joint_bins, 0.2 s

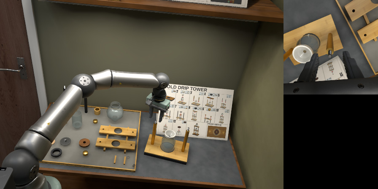R joints 18 69 -66 60 60 81 137, 519 -473 999, 0 0 -100, 47 88 0, 44. Torso joints 585. Base. Camera -553 -370 1910, 81 -2 -59, 4 -100 8

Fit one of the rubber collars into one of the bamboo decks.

118 116 133 146 119 121 76 106 128 128 128 128
